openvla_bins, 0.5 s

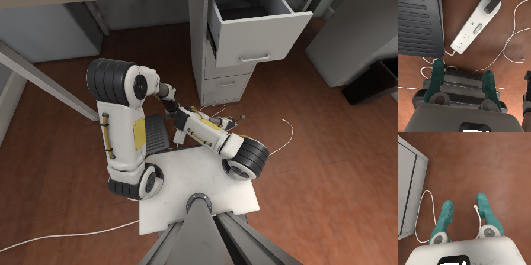R 243 -75 950, 46 -13 88, 57 80 -18, 43. L -137 -94 765, 0 39 92, 98 -16 7, 72. Camera 957, 0 -39 -92

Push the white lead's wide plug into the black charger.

128 132 138 125 129 101 151 128 128 128 128 128 128 255
